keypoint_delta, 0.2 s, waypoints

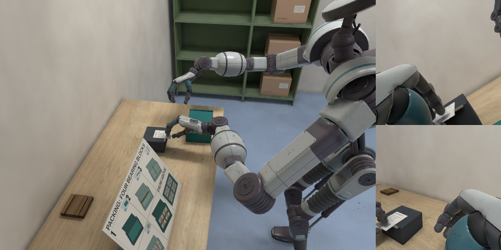R -56 875 1352, -11 82 -57, -97 -22 -13, 47, tips 22 24 153, 30 92 155, 5 91 154. L -90 930 1130, -71 70 8, 70 71 -9, 14, tips 22 -40 153, 30 -74 155, 6 -75 155. Base. Camera 1018, -1 61 79, 100 1 0

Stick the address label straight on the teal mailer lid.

R501500500495498499503500501t500499500i500499500m500500500 L491503501495495502505505501t500497500i500506500m500505500 B500500500
